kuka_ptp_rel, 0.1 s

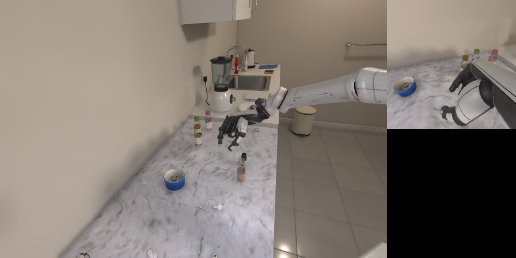R joints 3 17 98 43 53 -51, 686 168 128, -12 57 -81, 98 20 0, 25, tips 22 34 177, 21 99 178, 9 62 105, -14 57 94, -31 55 85. Torso joints 453. Camera 72 555 612, 81 -32 -49, -40 -92 -7

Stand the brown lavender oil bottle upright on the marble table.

PTP_REL {A1 3.16, A2 1.33, A3 -1.21, A4 -0.25, A5 4.48, A6 -3.50}
GRIP(25.1)
